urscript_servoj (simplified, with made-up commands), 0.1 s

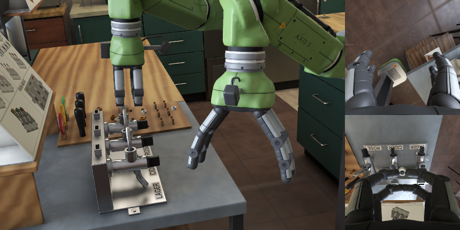R joints -30 34 25 57 118 145 61, 577 76 188, 9 -1 -100, 1 100 -1, 9, tips 19 -12 130, 18 13 130, -18 6 129, -18 -6 130. L joints 21 -26 65 85 109 152 -121, 422 360 168, 11 16 -98, 84 -54 0, 126, tips 18 74 147, 18 -74 147, -18 -74 147, -18 74 147. Torso joints 808. Base. Camera 607 924 501, -13 -92 -38, -98 17 -7
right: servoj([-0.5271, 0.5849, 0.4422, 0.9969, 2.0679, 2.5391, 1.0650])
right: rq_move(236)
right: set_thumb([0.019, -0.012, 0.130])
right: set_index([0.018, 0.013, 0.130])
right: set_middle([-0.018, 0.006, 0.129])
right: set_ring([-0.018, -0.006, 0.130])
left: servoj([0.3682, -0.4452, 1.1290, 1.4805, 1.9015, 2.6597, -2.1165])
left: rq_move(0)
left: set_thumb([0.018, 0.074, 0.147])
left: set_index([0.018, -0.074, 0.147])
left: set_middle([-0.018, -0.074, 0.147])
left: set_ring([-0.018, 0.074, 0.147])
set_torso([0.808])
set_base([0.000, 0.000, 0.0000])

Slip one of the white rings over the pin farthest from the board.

right: servoj([-0.5721, 0.7919, 0.2930, 0.8867, 2.1630, 2.4147, 1.2069])
right: rq_move(255)
right: set_thumb([0.019, -0.007, 0.127])
right: set_index([0.018, 0.004, 0.125])
right: set_middle([-0.018, -0.003, 0.125])
right: set_ring([-0.018, 0.003, 0.125])
left: servoj([0.3689, -0.4456, 1.1303, 1.4797, 1.9017, 2.6611, -2.1177])
